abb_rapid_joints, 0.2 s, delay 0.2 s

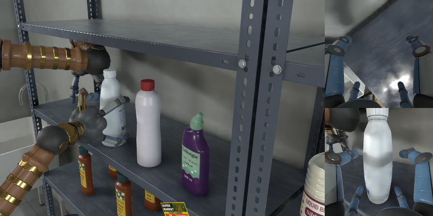R joints 7 15 -53 118 37 -45 117, 543 323 112, 35 93 -10, 64 -31 -70, 159, tips 0 -89 178, 89 0 178, 0 89 179, -89 0 179. L joints 24 80 85 98 -74 -98 25, 323 843 35, 12 2 -99, 83 -55 9, 195, tips 0 110 179, 110 0 179, 0 -110 179, -110 0 179. Torso joints 657. Camera 776 -664 498, -4 94 -34, 100 5 0
T_ROB_R: MoveAbsJ [7.1,15.0,-52.9,118.5,37.4,-44.8,117.1], vmax, fine, tool0;
T_ROB_R: g_MoveTo 158.7;
T_ROB_R: Set_thumb [0.0,-89.1,178.4];
T_ROB_R: Set_index [88.7,0.2,178.4];
T_ROB_R: Set_middle [0.3,89.2,178.9];
T_ROB_R: Set_ring [-89.5,-0.2,178.8];
T_ROB_L: MoveAbsJ [24.3,80.2,85.2,98.4,-74.0,-98.5,25.5], vmax, fine, tool0;
T_ROB_L: g_MoveTo 195.4;
T_ROB_L: Set_thumb [0.0,109.8,178.8];
T_ROB_L: Set_index [109.9,0.0,178.8];
T_ROB_L: Set_middle [0.0,-109.9,178.8];
T_ROB_L: Set_ring [-109.9,0.0,178.8];
Set_torso [657.2];

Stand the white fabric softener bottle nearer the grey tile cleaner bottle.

T_ROB_R: MoveAbsJ [14.8,4.2,-51.3,130.1,40.7,-55.3,109.1], vmax, fine, tool0;
T_ROB_R: g_MoveTo 195.4;
T_ROB_R: Set_thumb [0.0,-107.1,179.0];
T_ROB_R: Set_index [108.7,0.3,178.6];
T_ROB_R: Set_middle [0.3,109.0,179.1];
T_ROB_R: Set_ring [-108.8,-0.2,179.0];
T_ROB_L: MoveAbsJ [24.4,80.2,85.2,98.3,-74.0,-98.4,25.5], vmax, fine, tool0;
